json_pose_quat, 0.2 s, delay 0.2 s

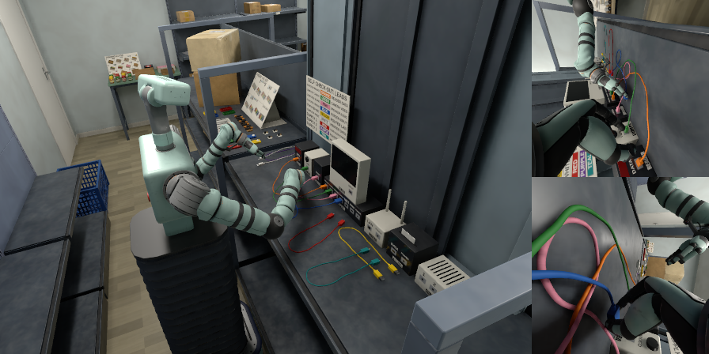R 533 72 24, 65 26 -71, -37 93 0, 8, tips 13 24 104, 13 51 105, 6 38 53. L 437 259 116, 67 17 -72, -25 97 0, 14, tips 13 -21 104, 13 -58 105, 5 -37 62. Base. Camera -10 -1087 882, 27 80 -53, 93 -36 -7
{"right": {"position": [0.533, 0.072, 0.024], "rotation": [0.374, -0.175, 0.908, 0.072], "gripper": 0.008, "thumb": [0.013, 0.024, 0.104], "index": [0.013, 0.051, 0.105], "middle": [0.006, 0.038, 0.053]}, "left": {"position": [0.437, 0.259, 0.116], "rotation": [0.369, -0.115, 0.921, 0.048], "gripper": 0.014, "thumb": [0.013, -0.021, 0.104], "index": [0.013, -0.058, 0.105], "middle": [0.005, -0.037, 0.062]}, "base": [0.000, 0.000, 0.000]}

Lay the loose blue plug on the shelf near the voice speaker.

{"right": {"position": [0.534, 0.089, 0.009], "rotation": [0.371, -0.202, 0.903, 0.082], "gripper": 0.000, "thumb": [0.013, 0.033, 0.102], "index": [0.015, 0.041, 0.102], "middle": [0.006, 0.038, 0.052]}, "left": {"position": [0.436, 0.259, 0.116], "gripper": 0.015, "index": [0.012, -0.059, 0.105]}}
